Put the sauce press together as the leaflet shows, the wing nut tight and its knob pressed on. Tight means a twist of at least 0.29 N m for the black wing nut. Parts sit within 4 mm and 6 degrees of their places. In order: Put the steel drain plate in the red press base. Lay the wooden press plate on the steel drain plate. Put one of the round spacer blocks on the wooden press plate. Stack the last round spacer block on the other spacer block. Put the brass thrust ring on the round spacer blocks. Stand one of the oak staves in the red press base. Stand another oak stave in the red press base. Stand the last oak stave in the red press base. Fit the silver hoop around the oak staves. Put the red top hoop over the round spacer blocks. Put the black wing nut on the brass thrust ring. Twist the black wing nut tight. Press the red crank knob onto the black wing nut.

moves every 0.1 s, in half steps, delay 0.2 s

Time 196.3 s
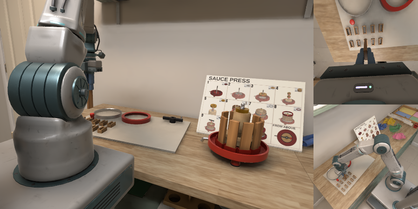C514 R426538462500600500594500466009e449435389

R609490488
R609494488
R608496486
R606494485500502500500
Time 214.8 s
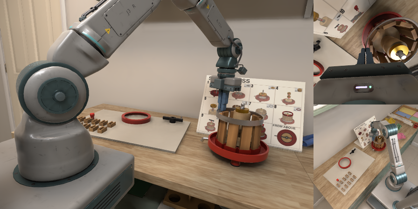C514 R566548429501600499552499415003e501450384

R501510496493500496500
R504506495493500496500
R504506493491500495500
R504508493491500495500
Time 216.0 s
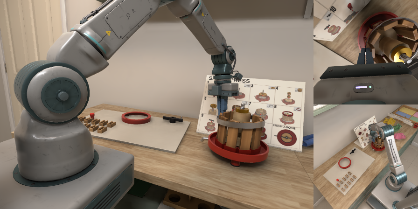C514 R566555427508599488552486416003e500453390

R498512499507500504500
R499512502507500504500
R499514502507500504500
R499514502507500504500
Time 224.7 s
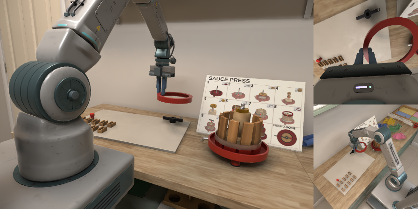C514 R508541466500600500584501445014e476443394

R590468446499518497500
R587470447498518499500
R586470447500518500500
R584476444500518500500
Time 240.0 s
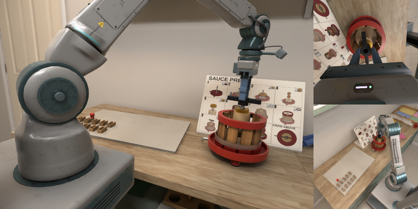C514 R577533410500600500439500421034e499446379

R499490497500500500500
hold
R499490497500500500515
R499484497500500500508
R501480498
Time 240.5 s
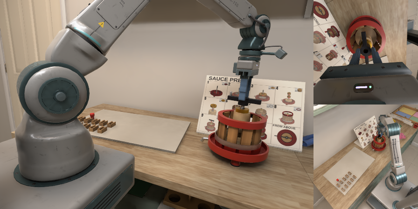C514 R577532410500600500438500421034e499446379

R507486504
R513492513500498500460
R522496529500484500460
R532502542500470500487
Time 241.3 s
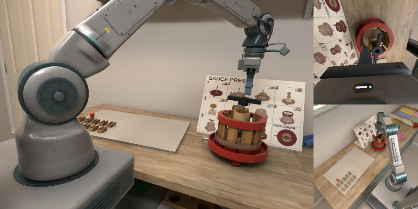C514 R584530418500600500456500410000e505452382

R485510406500464500500
R442498421501464498500
R412494466501462498500e440436459
R406496515500462500500e444452479
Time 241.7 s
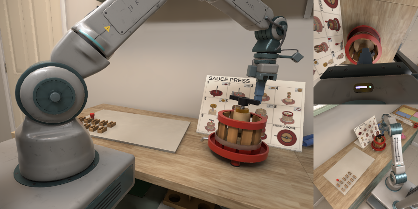C514 R584534403500600500483500401000e507450375

R430500563497464501500
R463502591497464501500
R514502596499462502500
R558498579499462502500
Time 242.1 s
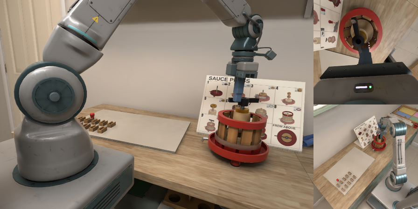C514 R568534408501600500511500401000e495440371

R587498536500464500500
R592500489502464501500
R570502437502464501500
R536504407503462499500
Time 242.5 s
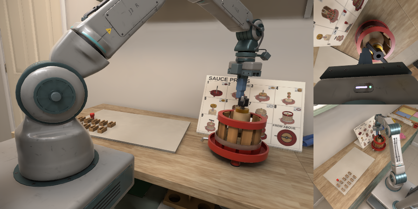C514 R581534421500600499538499408000e505450378

R484504402501462498500
R441504419501464498500
R411506464500464500500
R404506510498466499500
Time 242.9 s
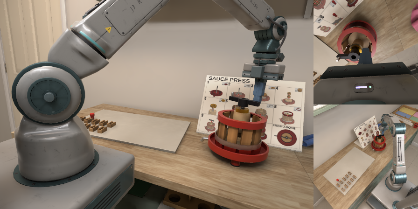C514 R584535403500600500563500422000e509450370

R428504558498476499500
R462502588499490502500
R515500594
R556500578
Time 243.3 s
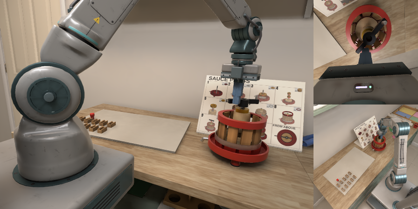C514 R567535407501600500577499436000e498440366

R585500535
R596502486
R574502436
R539500408
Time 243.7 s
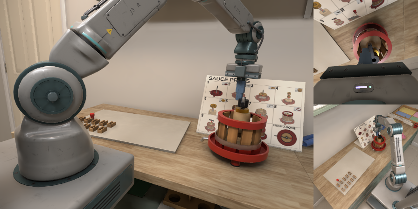C514 R580536420500600500577500437000e507450375

R485498406
R439498425
R407498469
R399500517e438452490
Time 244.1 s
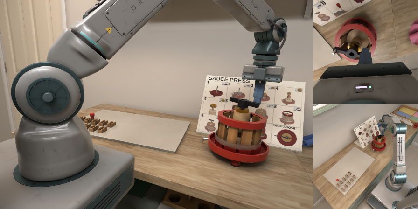C514 R584536402500600501577500436000e510450368

R425504566
R467506592
R520506597
R562506580
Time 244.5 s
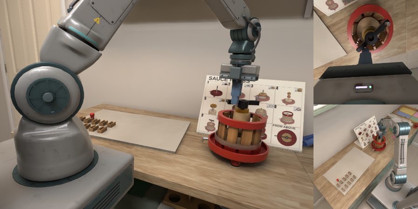C514 R567536408501600500577500436000e498440366

R587504536
R594502485
R567500438
R531500409
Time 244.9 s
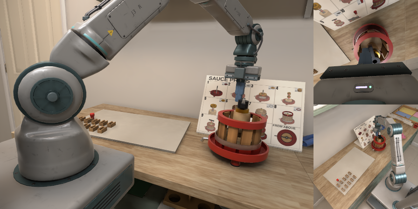C514 R580537421500600500577500436000e508451375

R478500408
R444498422
R452498454
R480498485
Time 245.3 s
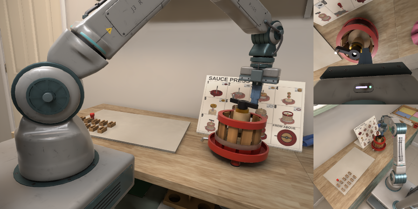C514 R582537404500600500577500436000e510450368

hold
hold
R508484507
R514474515
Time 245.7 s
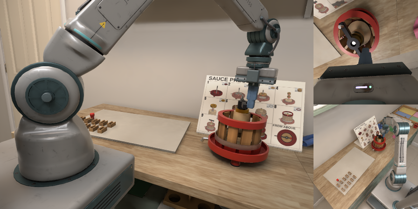C514 R578537400500600500577500436000e505444364

R509474524
R495480532
R483488543
R480494546500500500540
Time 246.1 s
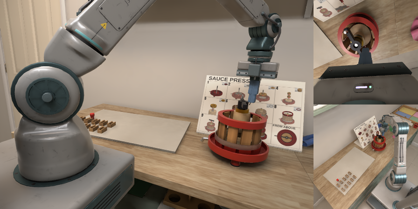C514 R580533403500600500577500436000e505445366

R485498531500498500540
R494500511500500500540
R500500500500500500500
hold
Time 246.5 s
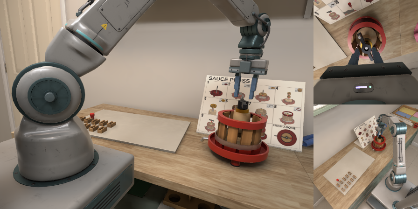C514 R577531411500600500578500437048e504445369

R500510500
R501518498
R501522498
R501520498
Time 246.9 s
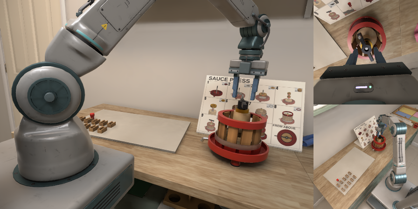C514 R577533411500600500578500437048e504446369

R501512498
hold
hold
R500500500500500500460
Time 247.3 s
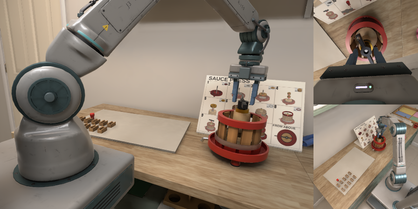C514 R577536411500600500578500437048e505447370

R500500500500500500460
R500500500500500500460
hold
hold
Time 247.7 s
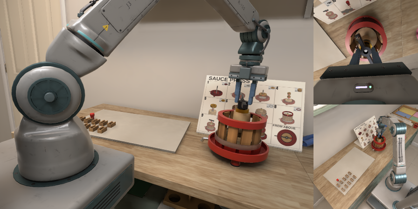C514 R577536410500600500578500437033e505447370

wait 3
R500500500500540500500
R500500500500578500500
R498500499500592500500
R498500499500594500500
R498500499500594500500
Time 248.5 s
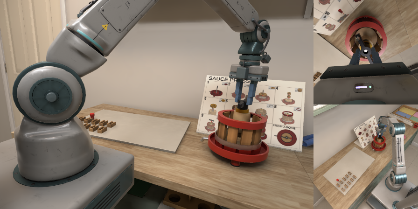C514 R577536410500600500549500413033e504447371

R498500499500594500500
R498498499500594500500
R498498499500590500500
R498498499500570500500e497502509
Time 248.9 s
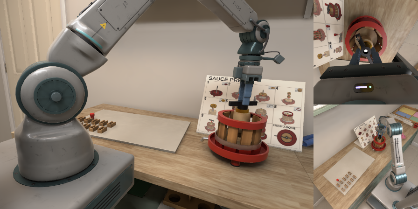C514 R577536410500600500481500402033e502447376

R498500499500550500500
R498500499499540502500
R498500499500538500500
R500500500500538500500
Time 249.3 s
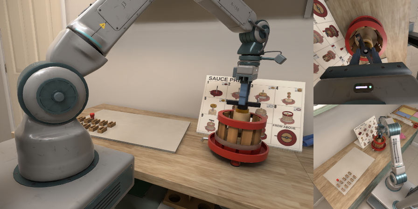C514 R577536410500600500438500422033e500447379

R501500498500536500500
R501500498500528500500
R500500500500518500500
R500500500500514500500
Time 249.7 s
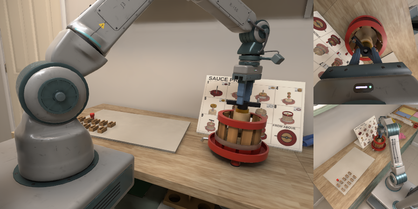C514 R577536410500600500420500441034e500447380

R500500500500512500500
R500500500500512500500
R500500500500516500500
R500500500500526500500
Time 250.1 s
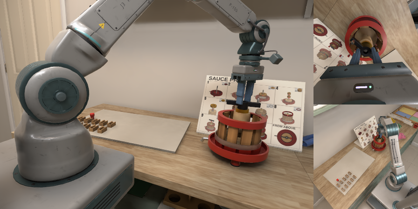C514 R577536410500600500414500449033e499448381

R500500500500532500500
R500500500500494500500
hold
hold
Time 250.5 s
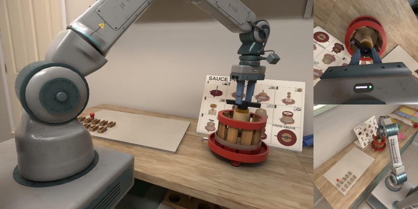C514 R577536410500600500408500461033e499448382

hold
hold
R500500500500498500515
R500500500500498500513
hold
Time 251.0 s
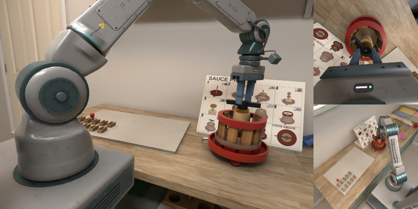C514 R577536410500600500411500455038e499448382

R500500500500500500500
R500496500
R500478500
R498462499
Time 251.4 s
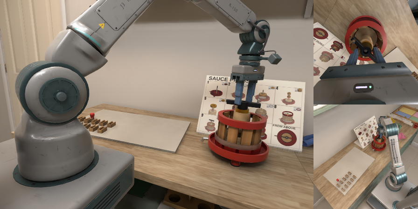C514 R577536410500600500411500454047e499448382

R491462501
R482472504500498500500
R460480512500490500500
R437482517500478500500
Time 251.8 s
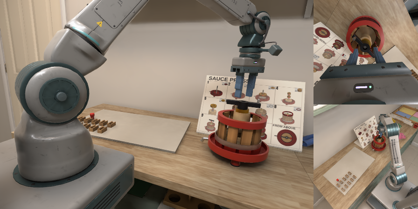C514 R576530410500600500411500454047e497446381

R419482528500470500500
R409484537500466500500
R406492540500462500500
R407500538499462502500
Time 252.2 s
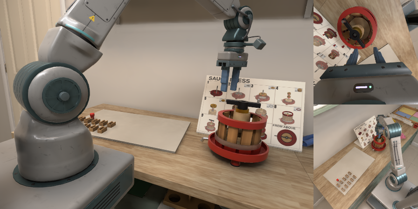C514 R561526415500600500420500439047e488439378

R411508540499462502500
R414514543500464500500
R414520547500464500500
R414524549500462500503
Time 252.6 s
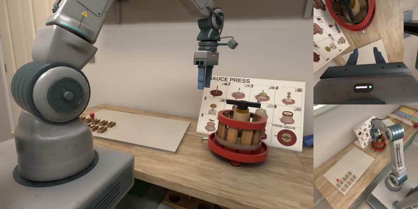C514 R542526424500600500441500419047e478434376

R415526552499462502500
R417526552499464502496
R416524550500464500500
R414522547500462500500
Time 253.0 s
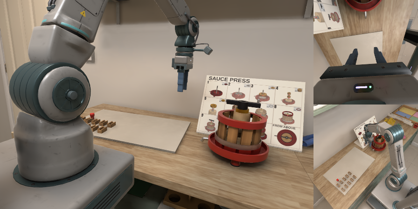C514 R523532435500600500465500406050e471432377

R413520547500462500500
R414520549500464500500
R413520545500464500500
R412518542500462500500
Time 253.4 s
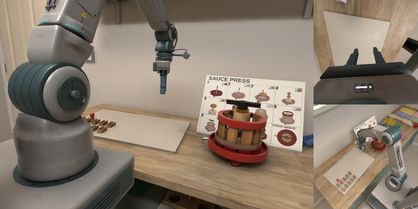C514 R505536445500600500493500400046e467432380

R410516541500462500503
R407518545501464503500
R405518544501464503496
R406516542500462500495
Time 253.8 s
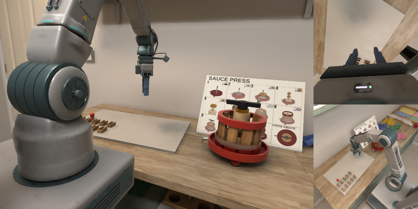C514 R485540455501600499521499402049e463434384

R406514540500462500500
R406516540500464500500
R409520539500464500500
R409522539500462500500e485522537
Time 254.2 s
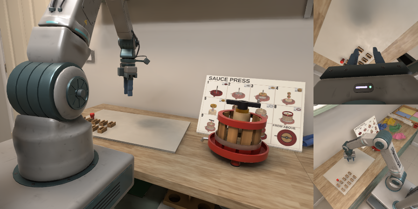C514 R465544464500600499547499412044e458436390

R409526539502462501500
R408530541502464501500
R408532541500464500500
R412532542500464500500
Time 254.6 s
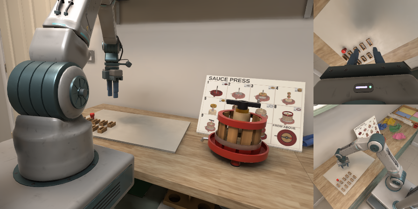C514 R445549473501600500570499428044e454441399

R417538540501464503500
R420548536501462503500
R429560529500464500500
R442568521500470500500
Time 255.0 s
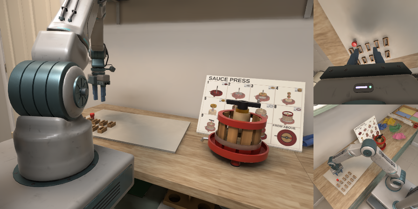C514 R426557481500600500587500450044e448450409

R466558512502482501500
R488540504502492501500
R499520502
R499508502
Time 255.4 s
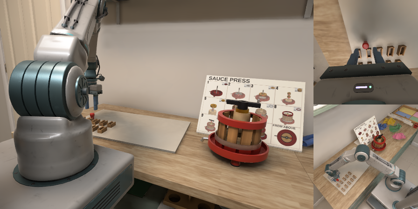C514 R416570485500600500594500467044e442460418

hold
hold
hold
hold
hold
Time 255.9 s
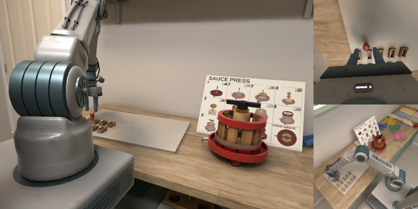C514 R416572486500600500594500467044e442462419

R503514503
R505530504500502500500
R503536503
R500528500
R500516500
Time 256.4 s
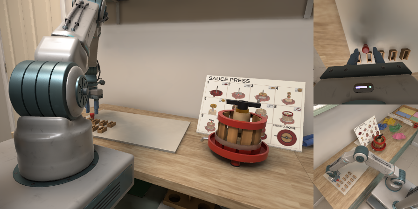C514 R416576486500600500594500466044e442463421

hold
R500500500
R499498497500500500460
R499500497500500500460
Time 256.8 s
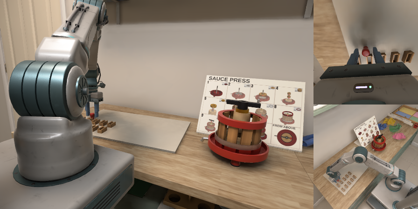C514 R416579486500600500594500466044e441466422

R500500500500500500460
hold
hold
hold
R504478499500502500500
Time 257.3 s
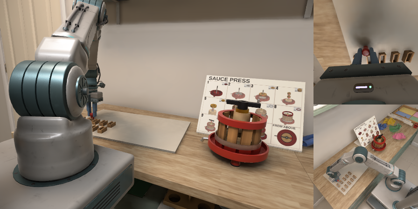C514 R416579486500600500594500466022e441466422

R511452498500504500500
R527432488500508500500
R546428477500512500500
R566432472500516500500
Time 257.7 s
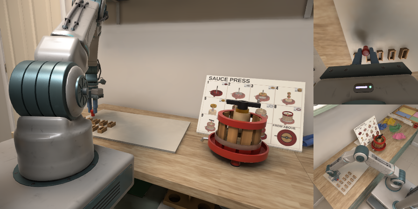C514 R418572486500600500593500464022e442463420

R580440468500518500500
R588450464498518499500
R591458461498518499500
R596462460500518500500
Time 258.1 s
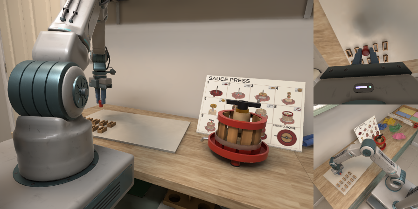C514 R433558480500600501588500453022e449451410

R598462459500518500500
R599464457498518499500e540470450
R598466455498518499500
R597468457500518500500
